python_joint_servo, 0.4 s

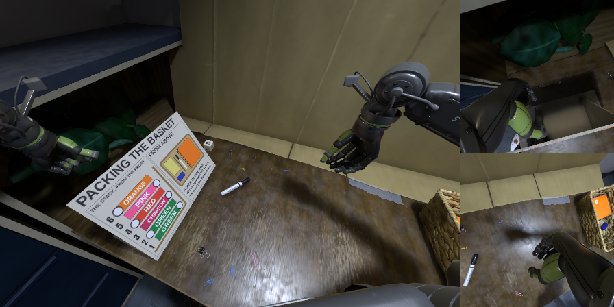R joints 100 79 -84 117 -82 103 -56, 367 -331 1001, -5 59 -81, 7 -81 -59, 24, tips 15 27 124, 21 67 126, 5 67 125, -13 67 122, -28 69 109. L joints 125 72 -119 109 -88 77 -65, 463 328 998, 12 -60 -79, -32 -78 54, 21, tips 16 -20 107, 17 -69 107, 6 -43 74, -10 -40 66, -21 -39 59. Torso joints 379. Base. Head -8 46. Camera 101 -11 1349, 69 -10 -72, -14 -99 0
right.servo_j([1.742, 1.374, -1.470, 2.037, -1.436, 1.801, -0.980])
right.gripper.move(0.024)
right.move_thumb(0.015, 0.027, 0.124)
right.move_index(0.021, 0.067, 0.126)
right.move_middle(0.005, 0.067, 0.125)
right.move_ring(-0.013, 0.067, 0.122)
right.move_little(-0.028, 0.069, 0.109)
left.servo_j([2.184, 1.258, -2.073, 1.908, -1.541, 1.346, -1.138])
left.gripper.move(0.021)
left.move_thumb(0.016, -0.020, 0.107)
left.move_index(0.017, -0.069, 0.107)
left.move_middle(0.006, -0.043, 0.074)
left.move_ring(-0.010, -0.040, 0.066)
left.move_little(-0.021, -0.039, 0.059)
torso.move(0.379)
base.move(0.000, 0.000, 0.000)
head.move(-0.139, 0.801)

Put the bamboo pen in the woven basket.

right.servo_j([1.736, 1.377, -1.475, 2.040, -1.442, 1.792, -0.980])
right.move_index(0.021, 0.067, 0.125)
right.move_ring(-0.013, 0.067, 0.121)
right.move_little(-0.028, 0.068, 0.109)
left.servo_j([1.985, 1.245, -2.141, 1.867, -1.705, 0.986, -1.436])
left.gripper.move(0.018)
left.move_thumb(0.017, -0.024, 0.106)
left.move_index(0.017, -0.070, 0.107)
left.move_middle(0.006, -0.043, 0.075)
left.move_ring(-0.010, -0.040, 0.065)
left.move_little(-0.021, -0.040, 0.059)
torso.move(0.382)
head.move(-0.137, 0.801)
